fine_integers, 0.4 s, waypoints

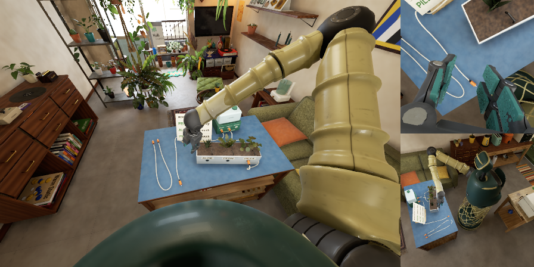R 569 -55 269, 20 8 -98, -81 -55 -21, 45. Base. Head -11 48. Camera 127 -16 852, 66 -13 -74, -20 -98 0
56884,-5516,26871,-26248,13919,-2163,4543,0,0,0,-2007,8334

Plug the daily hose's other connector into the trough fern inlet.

53432,-1235,20949,-28873,7671,-2458,4545,2,1,-3,-2020,8330
